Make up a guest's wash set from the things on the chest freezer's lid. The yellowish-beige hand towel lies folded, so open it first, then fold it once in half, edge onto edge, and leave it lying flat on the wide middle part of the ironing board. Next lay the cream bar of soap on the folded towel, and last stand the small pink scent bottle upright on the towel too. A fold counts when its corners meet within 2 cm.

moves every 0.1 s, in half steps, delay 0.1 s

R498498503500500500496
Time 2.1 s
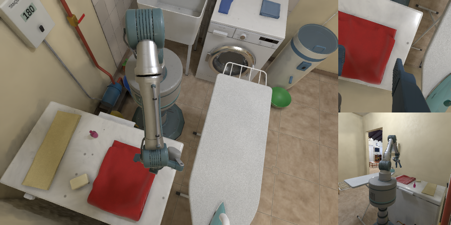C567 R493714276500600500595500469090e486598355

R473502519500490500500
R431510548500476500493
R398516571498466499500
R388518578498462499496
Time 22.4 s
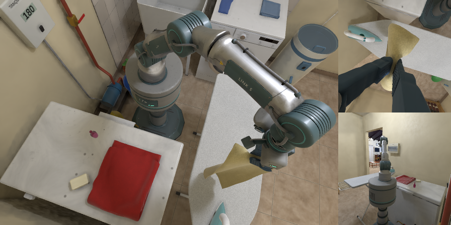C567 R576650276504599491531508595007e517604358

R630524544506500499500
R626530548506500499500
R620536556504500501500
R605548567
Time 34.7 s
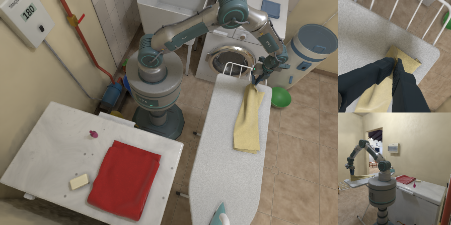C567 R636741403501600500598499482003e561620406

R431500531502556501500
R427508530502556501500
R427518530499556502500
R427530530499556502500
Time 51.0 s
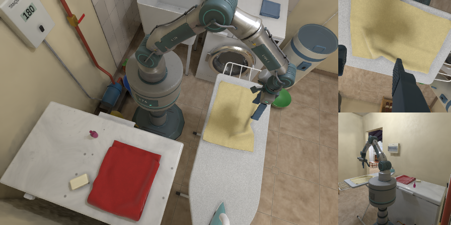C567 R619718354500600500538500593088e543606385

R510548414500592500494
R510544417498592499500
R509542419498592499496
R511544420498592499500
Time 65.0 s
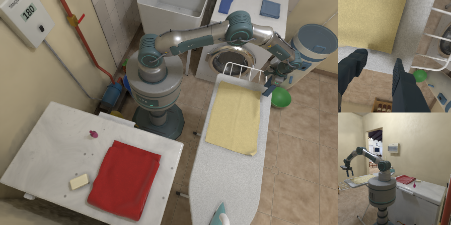C567 R660750402500600500532500595056e575643405

hold
R497496498
hold
R497498498500500500500
R492496484500496500500
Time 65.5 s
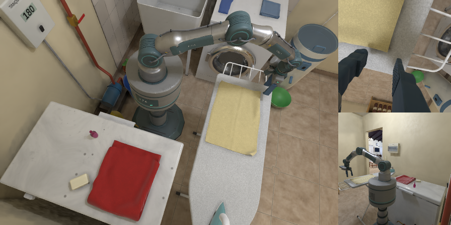C567 R661750403500600500531500595056e575644407

R476490436500488500500
R461486390500478500500
R451482362500474500500
R452484365500474500500
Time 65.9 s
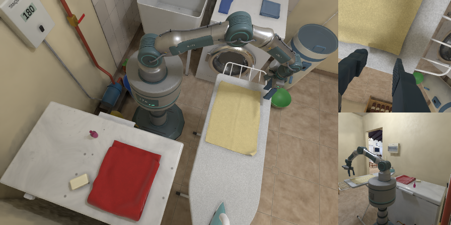C567 R657749392500600500523500597056e573640401

R451484370500474500500
R452486371500474500500
R452490371500472500500
R452494371498472499500
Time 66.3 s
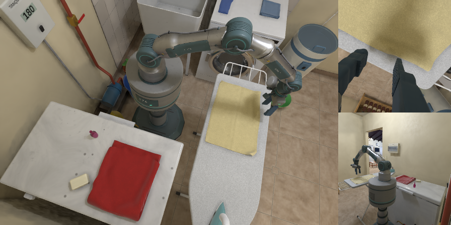C567 R648747365500600501505499600056e568636387

R453500374497472500500
R452502375497472500500
R452508378499472502500
R452510381500472500503
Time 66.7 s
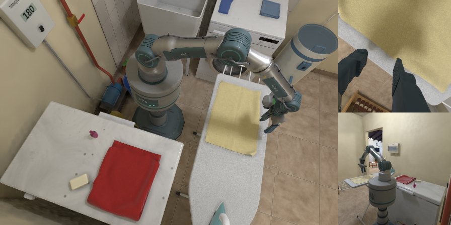C567 R640747339500600501485500599056e564636373

R452514381500472500500
R452514381497470500504
R452516381497470500500
R457514397497474500500
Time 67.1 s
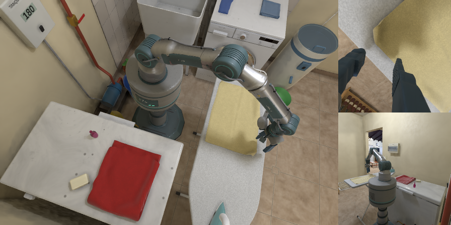C567 R632749317500600501468499595060e559642360

R474506438498486499500
R489500482
hold
hold
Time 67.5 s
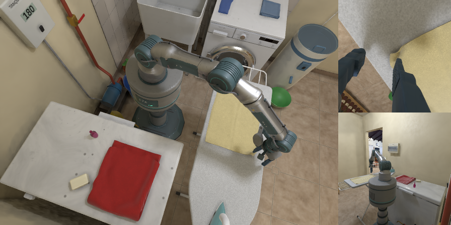C567 R625752299500600501454499589060e557648352

R496510512
R490522520
R485528526
R485524524
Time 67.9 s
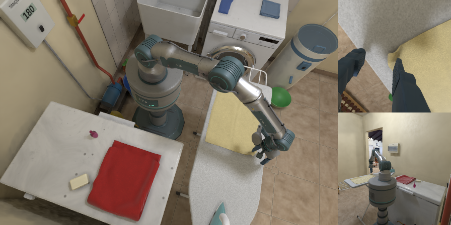C567 R625754300500600500455500589060e557647353

R491516516
hold
hold
hold
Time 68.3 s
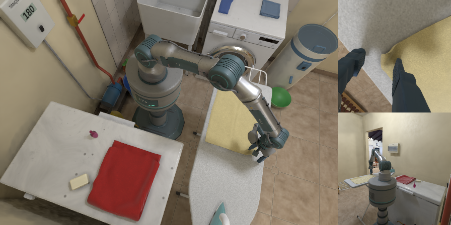C567 R623758304500600500455500589060e557646353

R498496503
R502496494499506502500
R513496477499518502500
R517504471500520500500
R514516475498514499500
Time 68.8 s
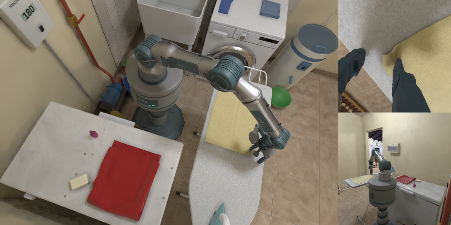C567 R623758303500600500457500590060e558648353

R507524488498506499500
R505526494
R504520495
R504510495
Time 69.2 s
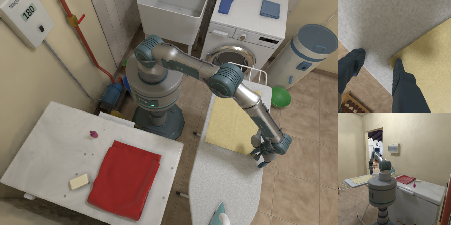C567 R627763298500600500465500594060e559656350

R504500495
R504500495
R502488497
R499468502
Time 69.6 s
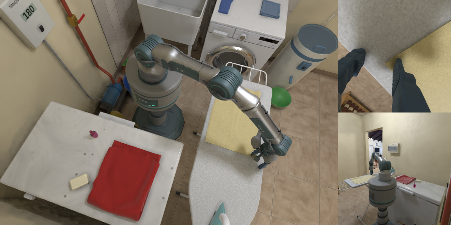C567 R627764297500600500465500594060e560659350

R494446515
R489434534
R489444537
R493470522
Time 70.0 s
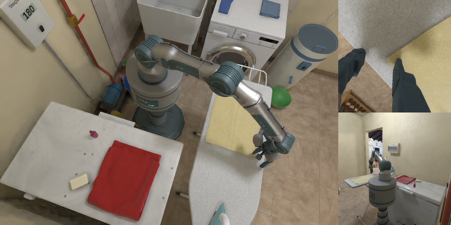C567 R627757298500600500465500594060e558651352

hold
hold
R499496502
hold
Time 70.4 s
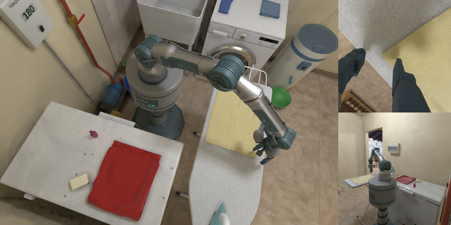C567 R626753301500600500465500594060e557647353

hold
R514490554500510500500
R530482603500520500500
R540474636500526500500
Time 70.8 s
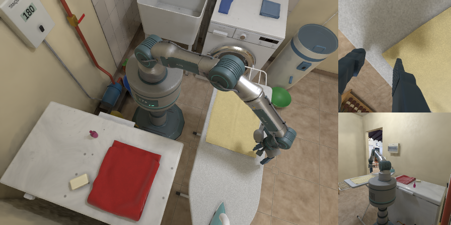C567 R627752303500600500467500595060e558645355

R538476632500526500500
R536480628500526500500
R535482629500526500500
R535486632502526501500
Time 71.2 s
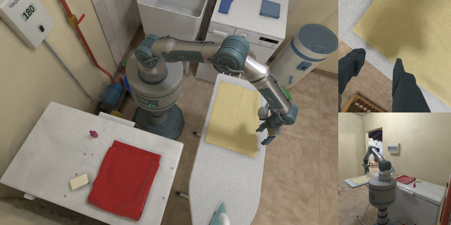C567 R634748330500600499485501599060e561636369

R536490631502524501497
R533496628502524501500
R533500625501522498495
R531504624501522498500
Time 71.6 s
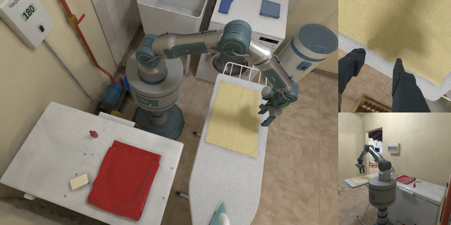C567 R641746356499600499502501600059e565632382

R531508624501522498497
R531512624500522500500
R530512623500520500500
R531512621501520498500
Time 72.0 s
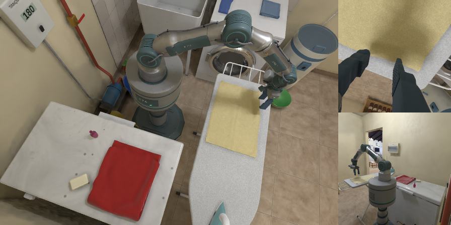C567 R646748378500600499516501599052e568633395

R527512613503520500500
R517508573503514500500
R505502529501506498497
R498498499501500498500
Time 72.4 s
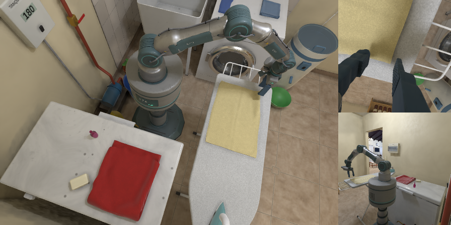C567 R652751401499600499530501595052e572637406

R497496498
hold
hold
hold
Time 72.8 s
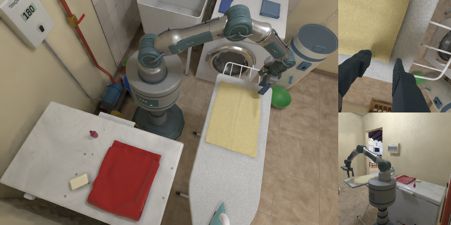C567 R653751403500600500531501595049e572637407

hold
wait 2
R496498495
hold
hold
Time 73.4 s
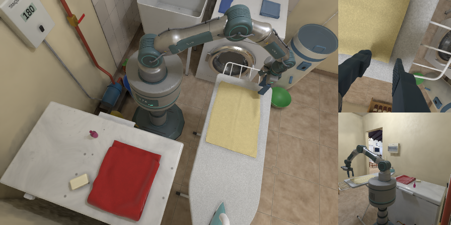C567 R653751402500600500531500595049e572637406

hold
R486536495504500498493
R476572492507500498500
R477578490
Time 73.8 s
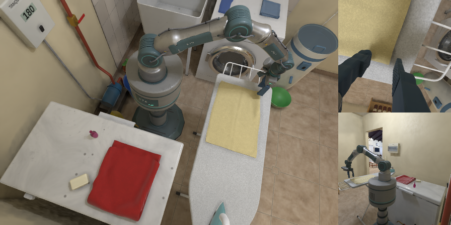C567 R651756402500600501531499595049e572637406

R491548496502500497500
R497522500
R496508499500500500489
R493506492502500501500
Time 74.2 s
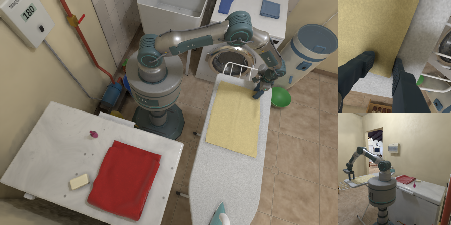C567 R650764401502600503531497595042e574641404

R492504484506500499488
R489504479510500497500
R488502473514500495489
R486502469518502493500
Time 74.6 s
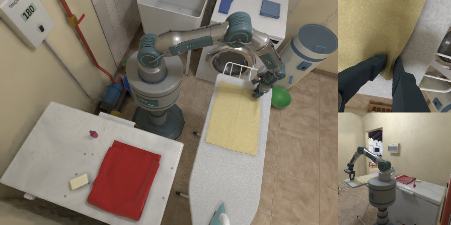C567 R649765399502600505530494595020e574641402

R487502468519502495489
R490502477512500497500
hold
R494502495
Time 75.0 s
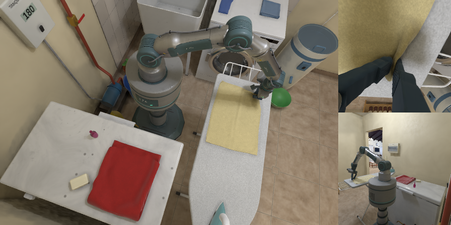C567 R648765394506598517530482594007e572640395

hold
hold
R495502496
hold
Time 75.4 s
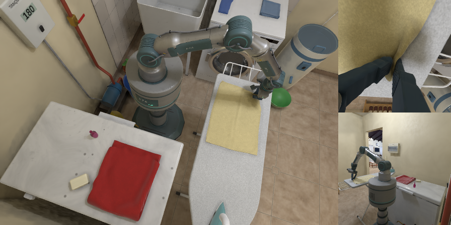C567 R648765394506599516530483594007e572640395

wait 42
R494500498
R494482498489500504500
R495462496480500507500
R498442496476500509500
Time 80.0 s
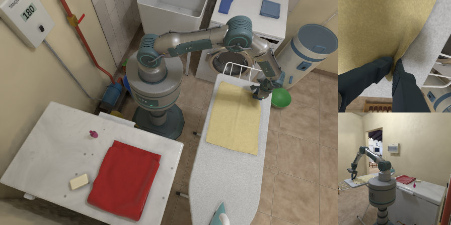C567 R647764393505599515530484594007e572639396

R497438490478500509500
R491434478486500505500
R490436470493500502500
R491454473
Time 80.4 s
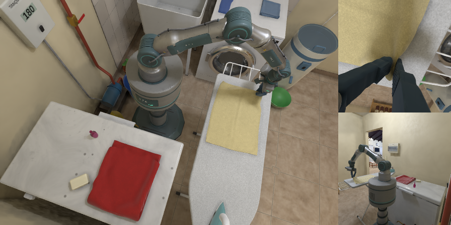C567 R647753391501600501531499595007e569633400

hold
hold
hold
hold
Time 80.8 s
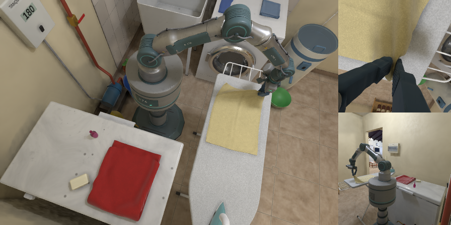C567 R646747388500600500531500595007e567630399

R497496500
hold
R498496503
hold
hold
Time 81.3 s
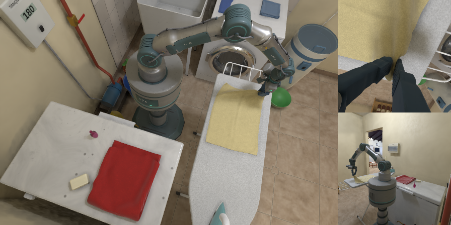C567 R646747388500600500531500595007e567630399

hold
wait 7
R487480465
R476464429
R469454406
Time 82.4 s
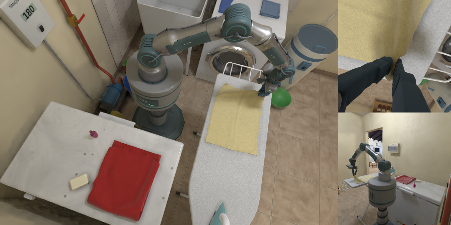C567 R645745384500600500531500595007e567630398

R466458406
R469464406
R467472405
R468482403
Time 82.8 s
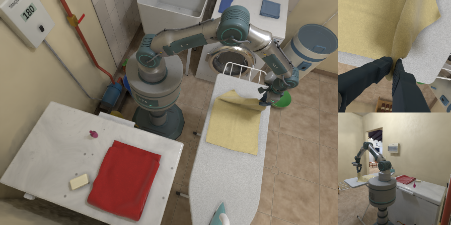C567 R639738365500600501531499595007e561624389

R468494403
R467510405
R467522407
R471534413
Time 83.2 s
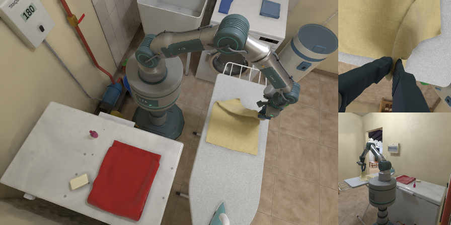C567 R633738345500600501531499595007e558625379

R473542419
R476550429
R479550441
R485532466
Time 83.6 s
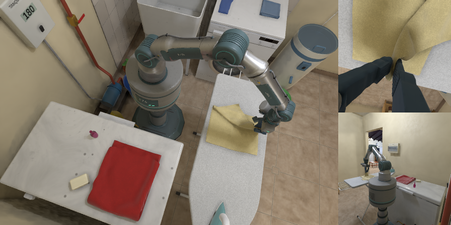C567 R629746331500600501531499595007e558631369

R494510488
hold
hold
hold
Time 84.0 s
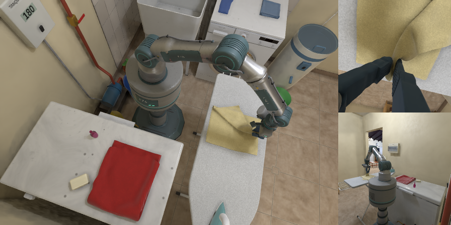C567 R628750326500600500531500595007e559634366

hold
R498498503
R499498504
hold
R499498504
hold
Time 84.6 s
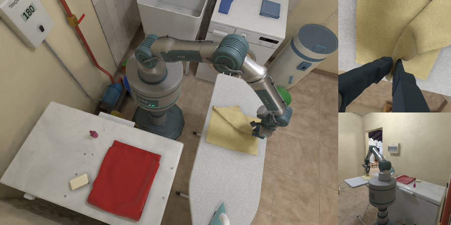C567 R628751326500600500531500595007e559634366

hold
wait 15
R492506481
R487516460
R484528452
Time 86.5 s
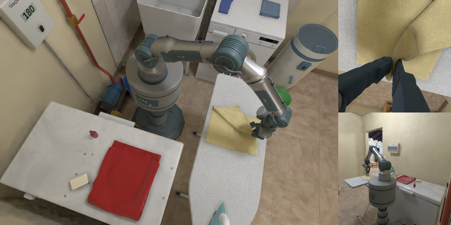C567 R627752324500600500531500595007e559635365

R488532463
R492522481
R498506496
hold
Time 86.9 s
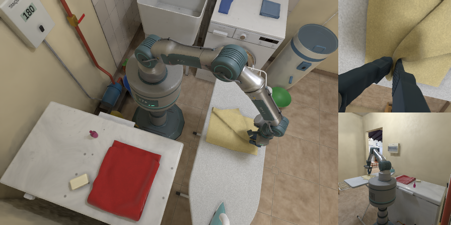C567 R625757317500600500531500595007e559640360

hold
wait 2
R495514496
R493528490498500499538
R493526492
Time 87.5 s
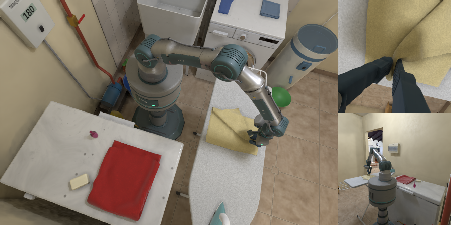C567 R625758317500600500531500595007e559641360

R497508498
hold
hold
hold
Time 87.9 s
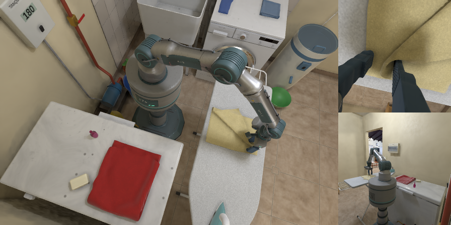C567 R625762315500600500531500595045e559643359

R499490504500500500503
R500456510
R503418522500500500512
R509400544
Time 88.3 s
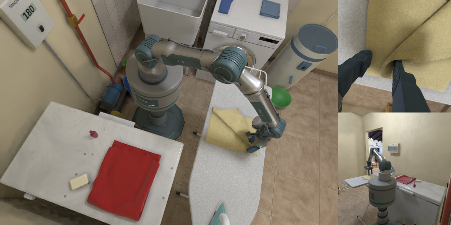C567 R625761315500600500531500595048e559641360

R511414561
R509448547
R503480522
hold
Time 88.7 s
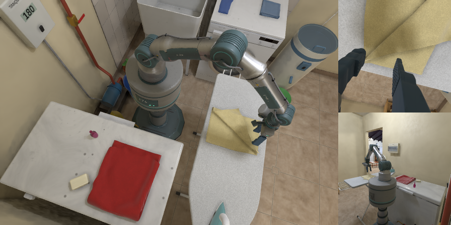C567 R626744324501600499531500595060e556629367

R499498502
hold
hold
R492504547500504500500
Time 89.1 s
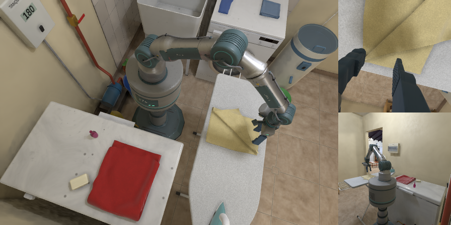C567 R627743325500600500531500595060e556629367

R485512592500510500497
R480514623499514502500
R479514620500516500500
R480516615500514500500
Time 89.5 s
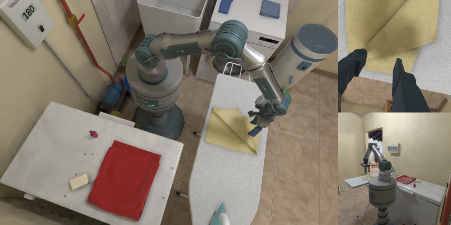C567 R624745340500600499536501593057e555624374

R480518615502514501500
R482516617502514501500
R482514609502514501500
R487508570
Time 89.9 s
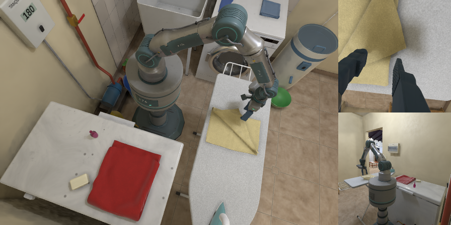C567 R621749360500600499544501590057e556619385

R493502530
hold
R498496499501500498500
hold
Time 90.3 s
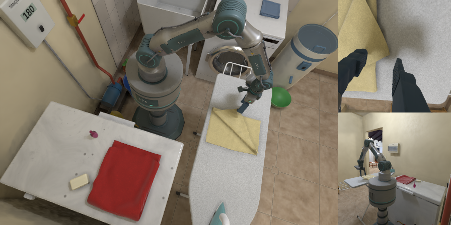C567 R619750372500600500549501587057e556617390

hold
hold
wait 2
R498498499
hold
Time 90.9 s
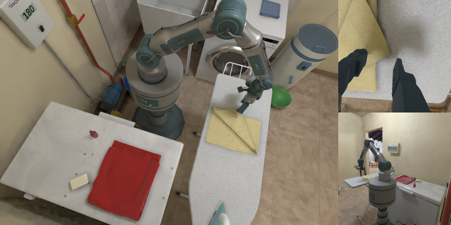C567 R619750371500600500549500587057e555617389

hold
hold
R491528496499510502488
R484554488499518502486
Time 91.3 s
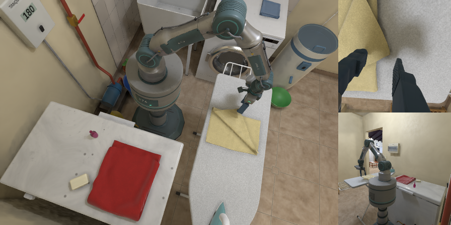C567 R619750371500600500549500587057e555617389

R484560488499516502500
R490540493498508499500
R496528499
R497524500
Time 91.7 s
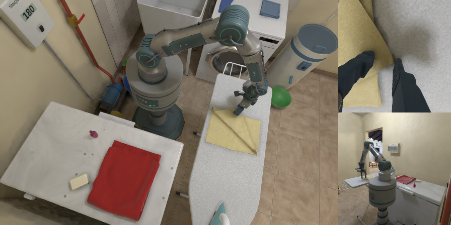C567 R616761369499600499557501582043e559622387

R499518502
R499508502
R499502502500500500500
hold
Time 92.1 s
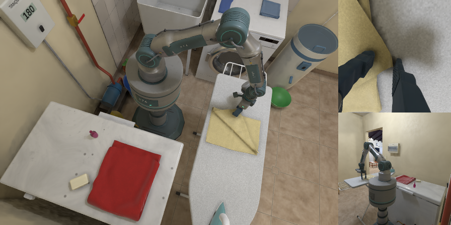C567 R616764369499600498557502582043e561625387

hold
hold
R492500494501500498488
R485500484504500498476
R480500477506500495500
